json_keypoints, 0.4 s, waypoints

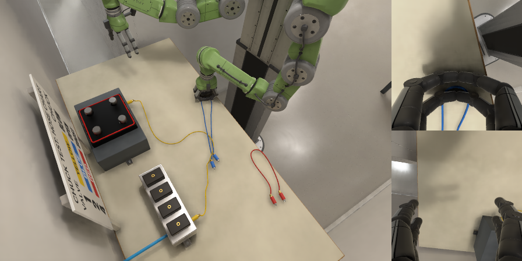R 377 -416 186, 0 0 -100, 0 100 0, 126, tips 18 -74 147, 18 74 147, -18 74 147, -18 -74 147. L 192 -65 -2, 0 0 -100, -87 50 0, 0, tips 18 8 130, 18 -4 131, -18 -5 131, -18 6 131. Base. Camera 700 440 895, -34 -38 -86, -76 65 1
{"right": {"points": [377.4, -416.3, 306.3, 377.3, -489.3, 186.3, 377.3, -343.2, 186.4], "thumb": [18.4, -73.8, 146.7], "index": [18.4, 73.6, 146.7], "middle": [-18.4, 73.6, 146.7], "ring": [-18.4, -73.6, 146.7]}, "left": {"points": [192.3, -64.1, 118.2, 183.1, -59.5, -1.8, 200.4, -69.6, -1.8], "thumb": [18.2, 7.8, 130.4], "index": [18.4, -4.0, 130.5], "middle": [-18.4, -5.5, 131.1], "ring": [-18.4, 5.6, 131.1]}, "base": [0.0, 0.0, 0.000]}

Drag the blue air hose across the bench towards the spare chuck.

{"right": {"points": [377.2, -416.4, 306.2, 377.3, -489.4, 186.2, 377.3, -343.3, 186.2]}, "left": {"points": [189.5, -73.9, 118.3, 180.3, -69.5, -1.7, 197.6, -79.5, -1.7], "thumb": [18.2, 4.3, 128.3], "index": [18.4, 1.2, 127.4], "middle": [-18.4, 1.6, 127.6], "ring": [-18.4, -1.4, 127.6]}, "base": [0.0, -0.1, 0.000]}
